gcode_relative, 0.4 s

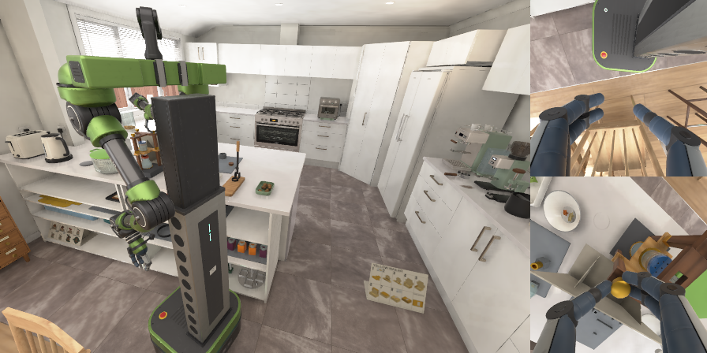R 742 -405 1226, 0 0 -100, 52 85 0, 15, tips 0 -17 143, 12 13 144, -12 18 146. L 37 219 840, 0 0 -100, -100 0 0, 40, tips 0 29 145, 12 -28 146, -12 -28 146. Base. Camera -792 583 1675, 44 -78 -44, -86 -51 4

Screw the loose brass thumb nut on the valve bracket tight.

T1 G91 G1 X1.0 Y0.1 Z-0.7 A0.3 B-0.1 C25.5 S22.5
T1 M100 (thumb) 0.0 -23.4 9.4
T1 M100 (index) 0.0 17.5 5.7
T1 M100 (middle) 0.0 23.3 7.9
T2 G91 G1 X0.0 Y0.0 Z0.0 A0.0 B0.0 C0.0 S39.9
